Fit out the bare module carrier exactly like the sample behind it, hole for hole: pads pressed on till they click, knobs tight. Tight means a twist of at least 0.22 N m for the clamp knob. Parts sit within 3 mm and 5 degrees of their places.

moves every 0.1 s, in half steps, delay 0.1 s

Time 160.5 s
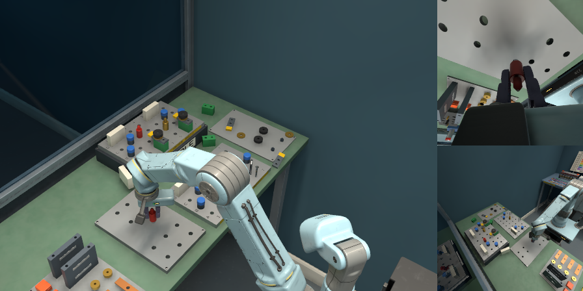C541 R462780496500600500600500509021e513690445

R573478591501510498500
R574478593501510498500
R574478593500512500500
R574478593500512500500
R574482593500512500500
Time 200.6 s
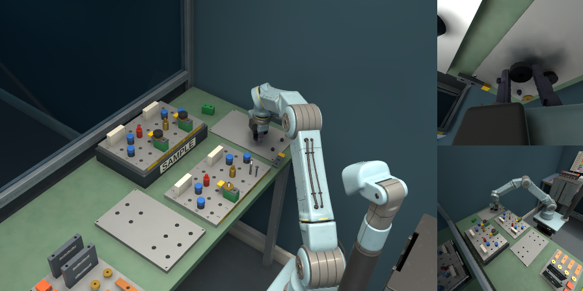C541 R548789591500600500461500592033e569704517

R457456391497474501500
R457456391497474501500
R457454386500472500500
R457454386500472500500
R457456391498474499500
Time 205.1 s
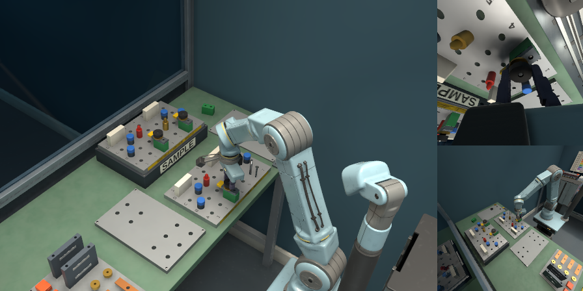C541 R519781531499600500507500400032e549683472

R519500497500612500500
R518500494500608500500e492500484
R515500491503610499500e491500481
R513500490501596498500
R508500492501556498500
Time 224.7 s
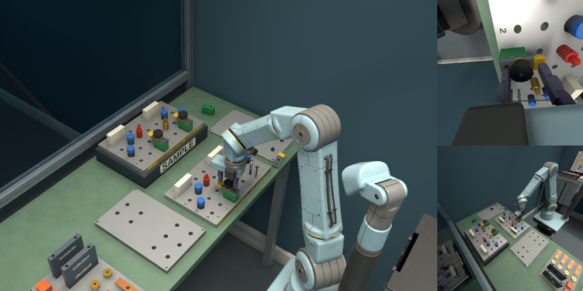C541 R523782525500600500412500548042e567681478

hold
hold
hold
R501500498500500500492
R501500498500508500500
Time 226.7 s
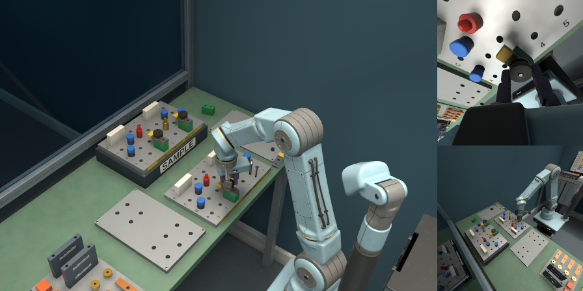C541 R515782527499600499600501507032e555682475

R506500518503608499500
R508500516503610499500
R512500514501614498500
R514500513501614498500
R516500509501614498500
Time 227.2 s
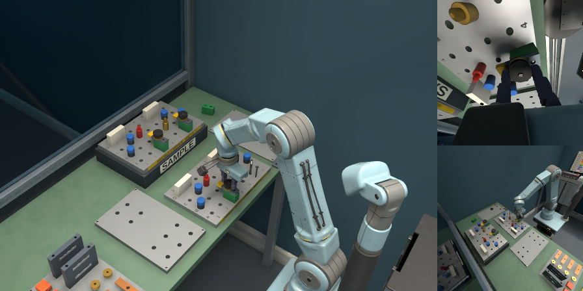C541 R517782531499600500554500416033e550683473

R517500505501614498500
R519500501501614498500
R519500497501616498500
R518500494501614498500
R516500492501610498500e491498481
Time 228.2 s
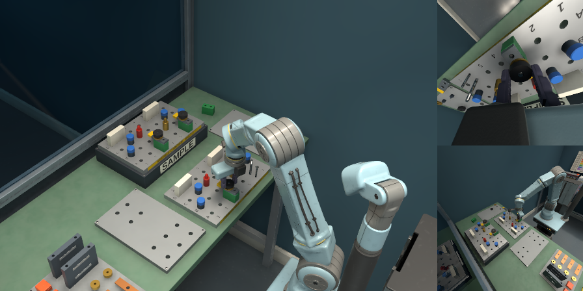C541 R523782529499600500414499449033e545684467

hold
hold
hold
R502500501500498500511
hold
R500500500500500500500
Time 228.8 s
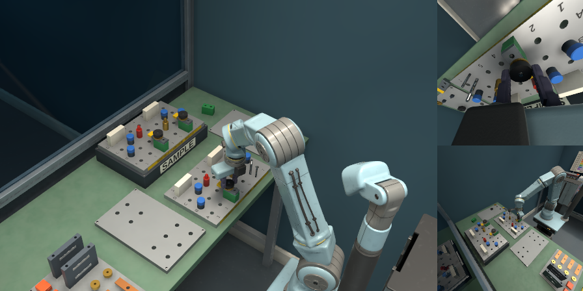C541 R523782530499600500414499449042e545684467

hold
R500500500500498500500
R500500506501466498500
R498500514501422498500
R493500517500396500500
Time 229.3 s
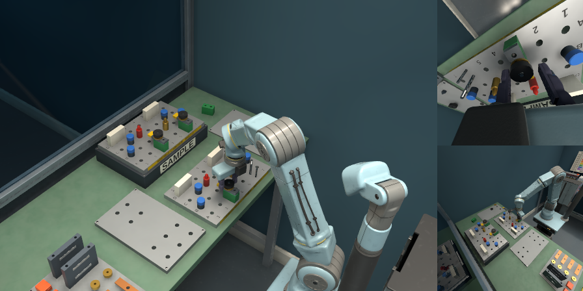C541 R523782531500600500432500427044e546684469

R486500512498388499500
R481500505498384499500
R480500500500386500500
R481500499500388500500
R479500493498386499500
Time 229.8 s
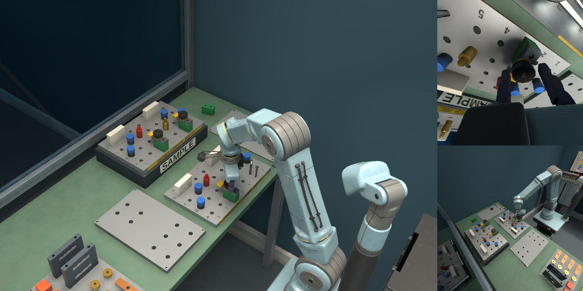C541 R518782532500600500543500410044e549684474

R481500488498386499500
R487500486500386500500
R490500483500386500500
R493500482498386499500
R498500480498388499500
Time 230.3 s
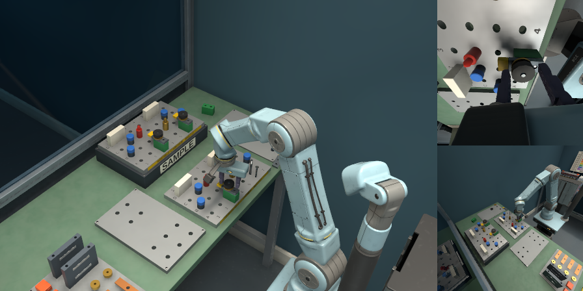C541 R515782528500600500599500486044e554683475

R502500479500390500500
R506500481500392500500
R509500484500396500500
R512500488500396500500
R515500489500398500500
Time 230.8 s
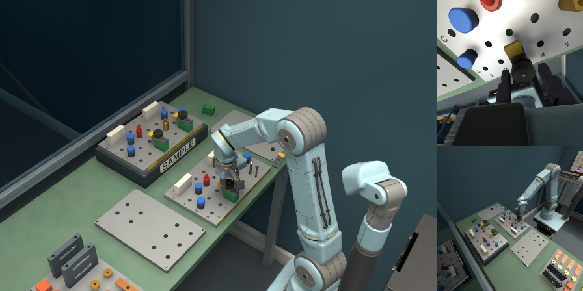C541 R516782523500600500563500578044e559681475

R516500492498398499500
R518500494498398499500
R518500499500400500500
R517500501500400500500
R517500505500402500500
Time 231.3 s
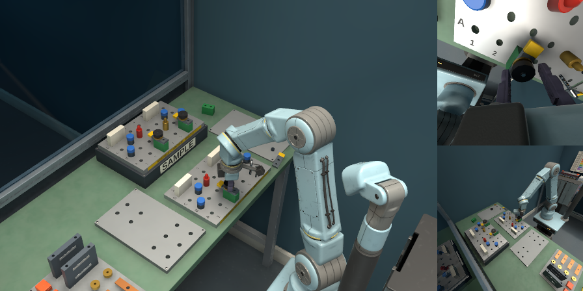C541 R521782522500600500472500596044e565680476

R516500509500402500500
R512500512500402500500
R508500512500412500500
R502500510500450500500
R498500506
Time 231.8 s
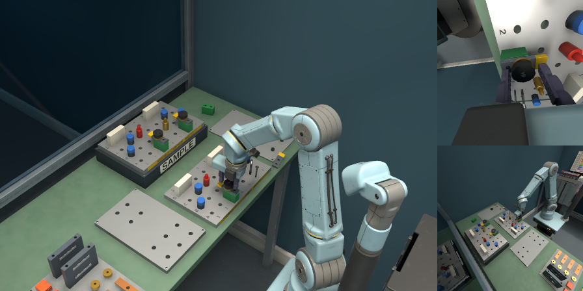C541 R524782525500600501412500548044e568681478

hold
hold
R500500500500500500483
hold
hold
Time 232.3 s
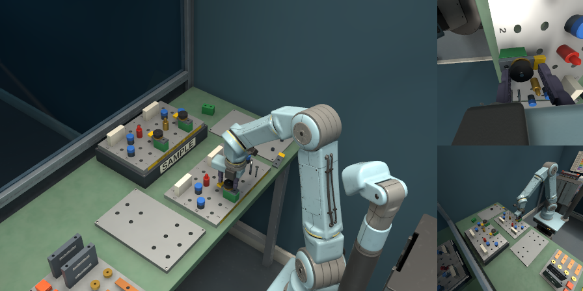C541 R524782525500600500412500548035e568681479

hold
hold
hold
R501500498500502500500
R497500497500530500500
R492500492500570500500
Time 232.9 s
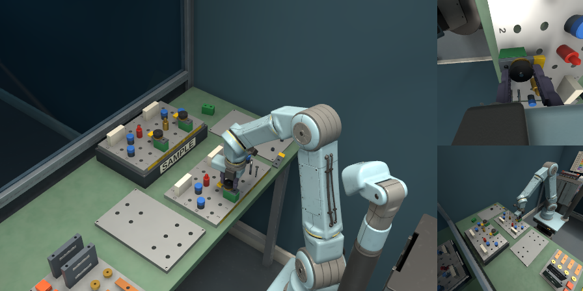C541 R523782525500600500414500551035e567681478

R489500491500592500500
R488500493500598500490
R484500496500600500500
R486500498500600500500
R484500502502602501500
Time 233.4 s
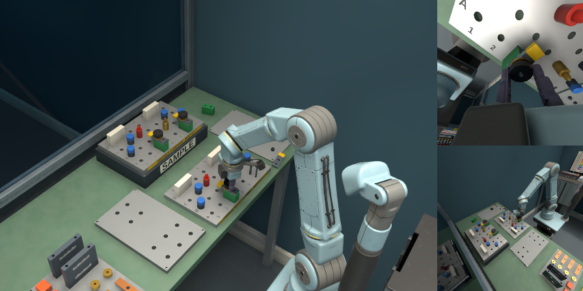C541 R520782523500600500485500599034e563681476

R485500505502602501500
R486500507502600501500
R489500511502604501500
R490500513502606501500
R494500515502604501500
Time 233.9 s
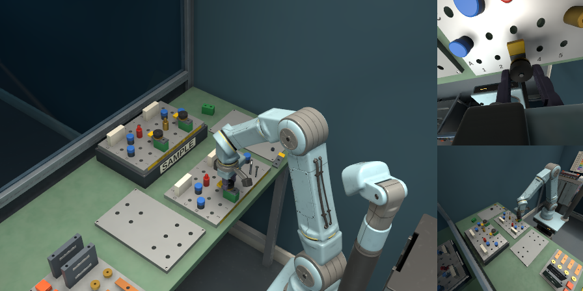C541 R516782524500600499574501567034e558682475

R495500517503608499500
R499500517501608498500
R503500519501610498500
R507500518501612498500
R511500515501610498500e489504500
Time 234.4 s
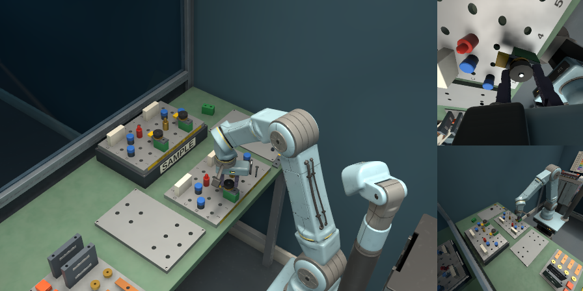C541 R515782529499600500592500460034e552683474

R513500514501612498500
R517500511501612498500
R518500508501612498500
R520500504501610498500
R519500501503600499500
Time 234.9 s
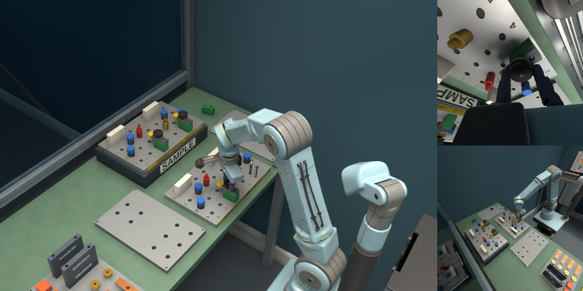C541 R518782531500600500520500402034e549684473

R516500498503580499500
R514500497501570498500
R512500496501566498500
R511500494501564498500
R511500494501564498500
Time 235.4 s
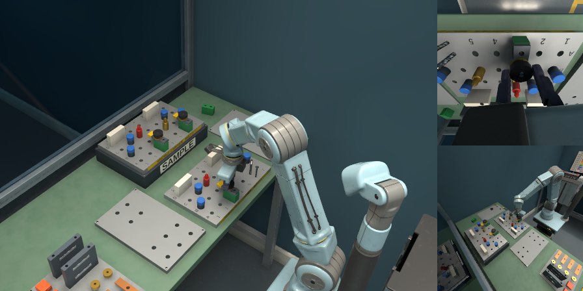C541 R521782531499600500450499414034e546684470

R509500495501550498500
hold
R503500499500508500500
hold
R503500499500502500510
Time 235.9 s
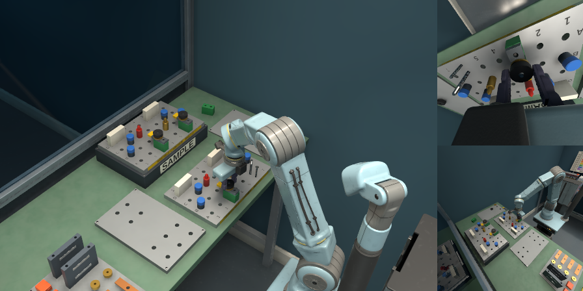C541 R522782530500600500428500431035e545684468

R503500499500502500507
hold
hold
hold
R499486502
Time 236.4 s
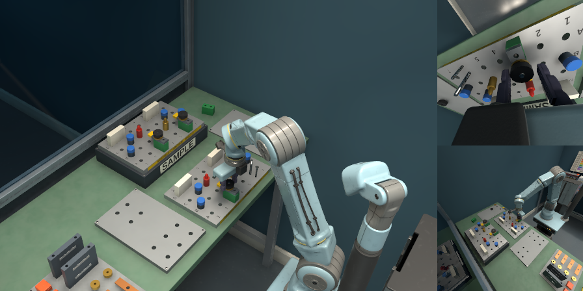C541 R523782530500600500427500431042e546684468

R500466504
R497448527505500504500
R493434562513500510504
R488454595517500516500
R483488617522500520503
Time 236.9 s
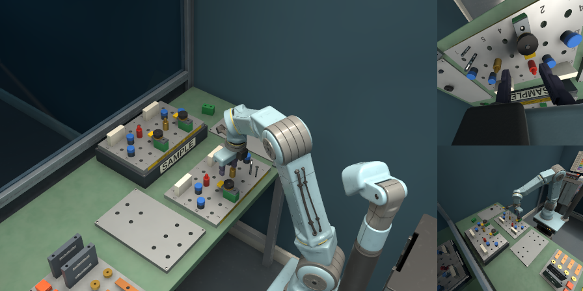C541 R521769543492599508427500431046e549683469

R482512631525500523500
R484516630525500523500
R484516630527500524500
R482516631527500524504
R484514632527502524500
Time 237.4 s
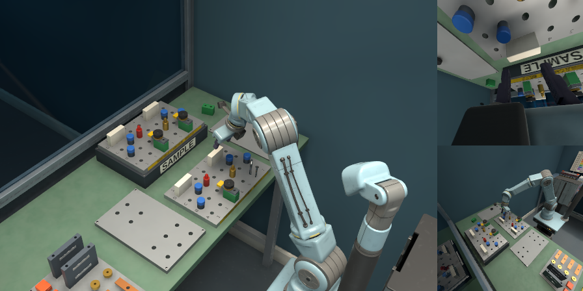C541 R516772578471591530427500432052e544693490

R483516634527500524500
R484516632527500524500e527552591
R485514633527500524504
R484514630527500524500
R482514631527500524500
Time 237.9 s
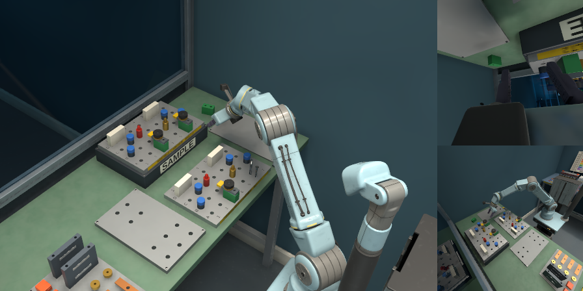C541 R511776614453573550427500432055e550708515

R484514630527500524500
R486512620526502522500
R488512606522502520504
R489514582517500516500
R493516562514500513500
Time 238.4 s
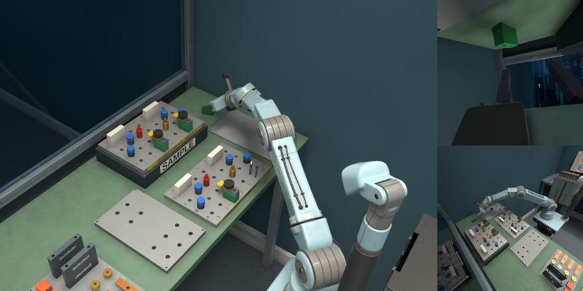C541 R507779644442552563426499432059e555734534

R493516558513500510500
R492520555511500509500
R494530539510500508500
R498540521
R499528508
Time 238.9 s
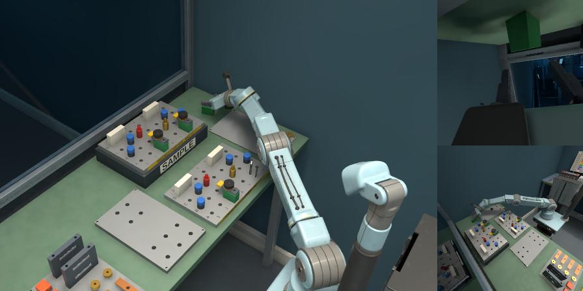C541 R506785655439542567426500432059e556757542

R499512502502500501500
hold
R500500500
R499504502
R498512499
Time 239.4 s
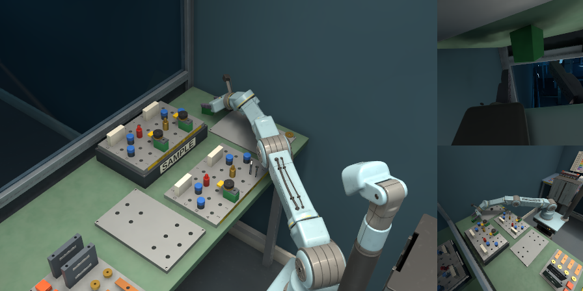C541 R506787656439542567426500432060e556758543

R496524498
R498532499
R500532500
R500520500
R498506499
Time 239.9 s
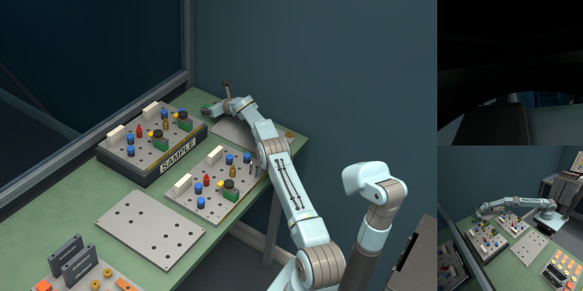C541 R505794656439542567426500432059e556760543

hold
hold
R500500500500498500460
R500500500500498500460
R502500501500500500460
hold
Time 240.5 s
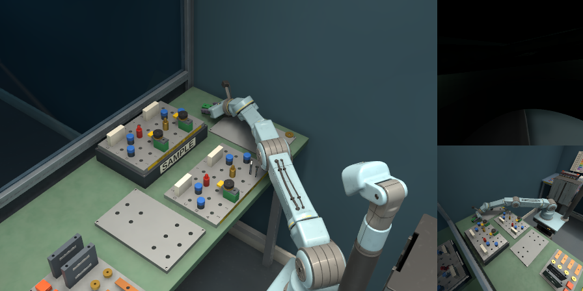C541 R505794656438542567427500432037e556761543

hold
hold
hold
hold
R498500499500500500490
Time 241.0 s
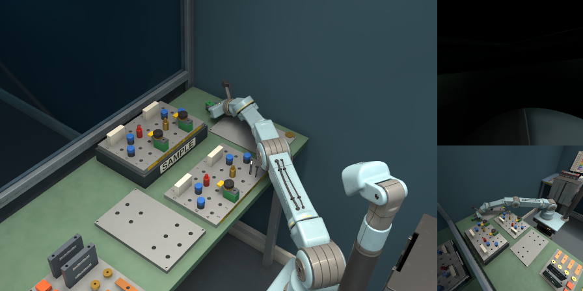C541 R505794656438542567427500432025e556761543

hold
hold
hold
hold
R503484497
R508470492
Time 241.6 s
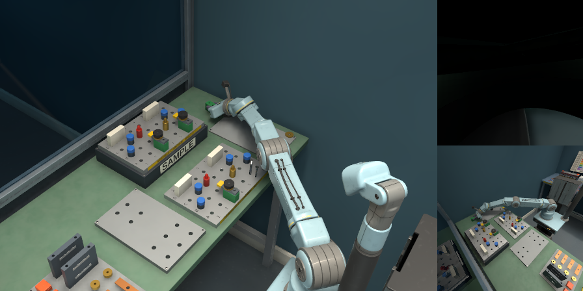C541 R505793655438542567427500432025e556759543

R515474480
R522492468
R523496460
R524496458498500499500
R529500451
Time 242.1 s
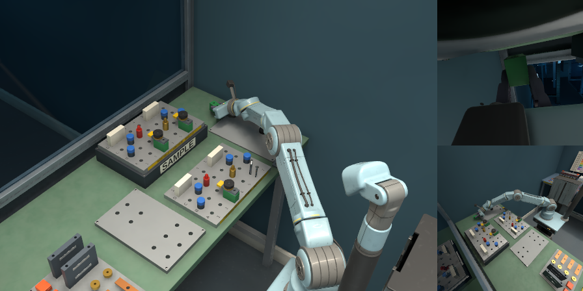C541 R511789647439542567426500432025e565740540

R538500440
R545500428
R549502419497498501500e557432468
R552504413
R555502410
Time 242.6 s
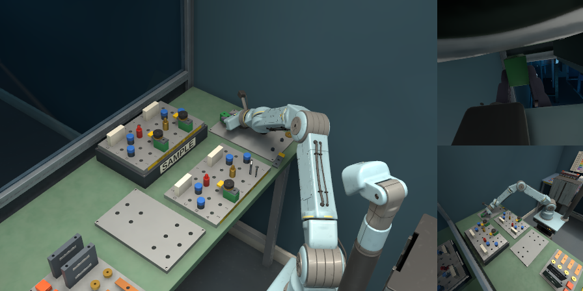C541 R523789627438542567427500432025e581721532

R558502414
R549502430
R533502453
R516502477
R508500492
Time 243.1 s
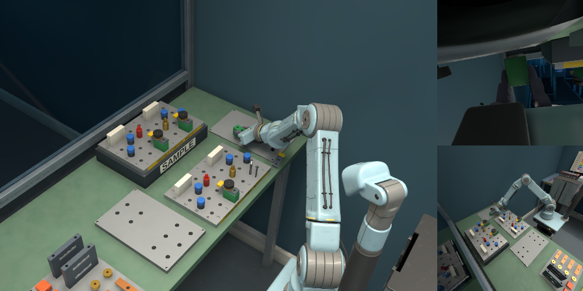C541 R534790611439542567426500432025e584710523

hold
hold
hold
R500504500
R500508500
R500510500
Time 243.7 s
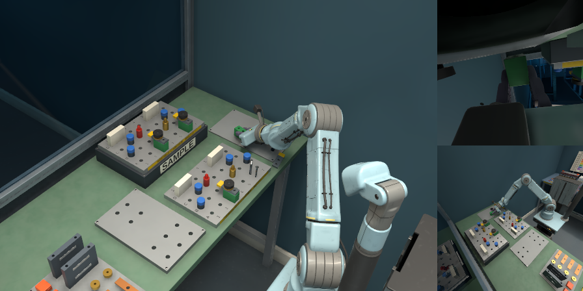C541 R534791611439542567426500432025e584711524

R500510500
R500512500
R497512501
R500500500
hold
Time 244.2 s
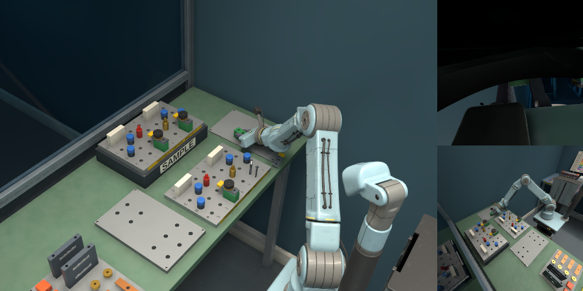C541 R534792611438542567426500432025e584711524

hold
hold
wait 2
R500500500500500500510
R500500500500500500508
hold
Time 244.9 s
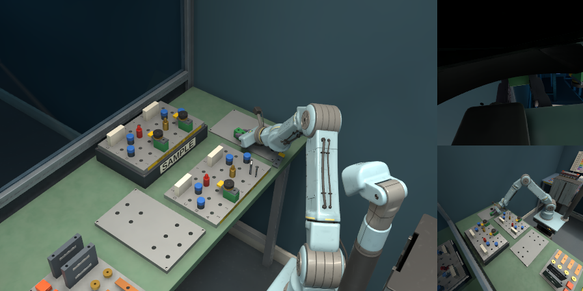C541 R534792611438542567426500432033e584711524

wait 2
R502498501
R504498500
R510494491
R516488483
R512476488499500497500
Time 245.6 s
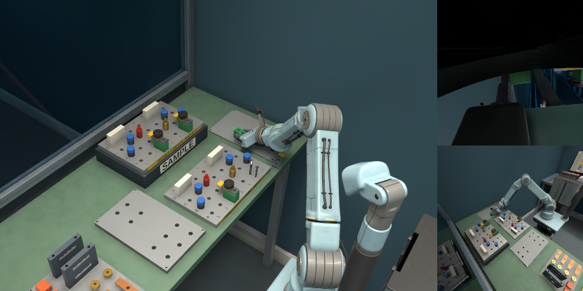C541 R536791610438542567426500432033e585709523

R503470497493500495500
R497478501490500492500e513484486
R499488502488500488500e518492493
R499496502486500487500e515498495
R499496502486500487500
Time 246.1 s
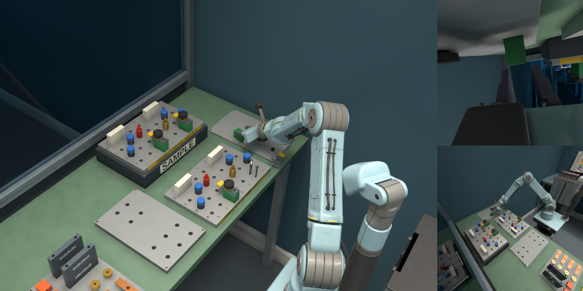C541 R537786609442552563427500432033e588706519

R498494504488500488500
R500496504488500488500
R498496504486500487500
R497496503486502487500
R497496501486502487500
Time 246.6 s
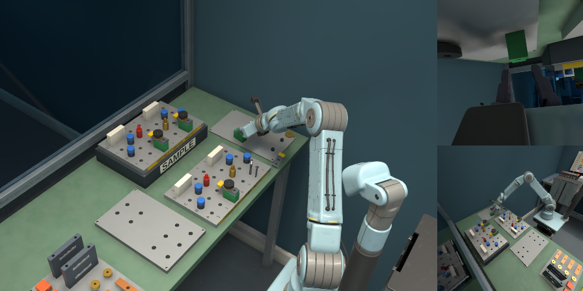C541 R536785610449567554427500432033e580704518

R499498502481500483500
R499498502477500477500
R497498503474500474500
R499498502471502475500
R499500502471502475500
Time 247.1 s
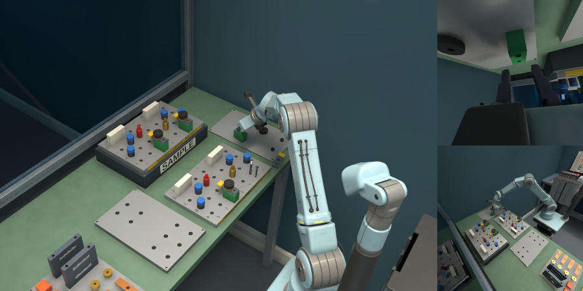C541 R536784610463584540427500432033e559707517

R498502504470500472500
R498502504467500469500e464554535
R497504503464500467500e480564543
R499506502467500469500
R501514503474500474500
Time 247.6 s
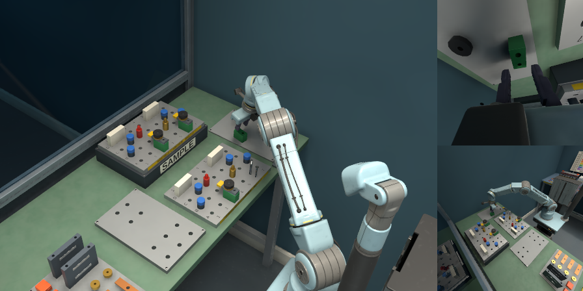C541 R535784611489599512426500432033e550722526

R500516500481500483500
R500510500490500492500
hold
hold
hold
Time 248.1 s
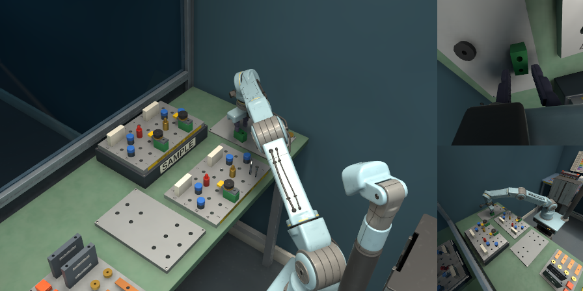C541 R535787611500600500427500432033e549730530

R500514496499502502500
R497526492
R495532496
R498532499e502506505
R500524500498500499500
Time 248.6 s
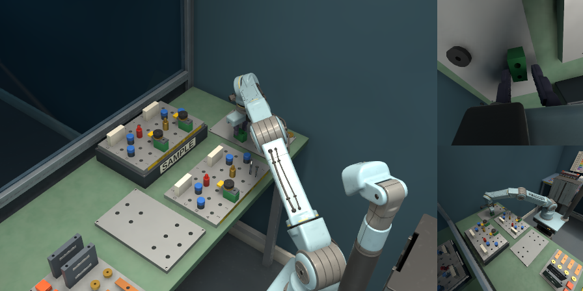C541 R534792610499600500426500433033e548731530

R501510498498500499485
R498502499500500500500
hold
hold
hold
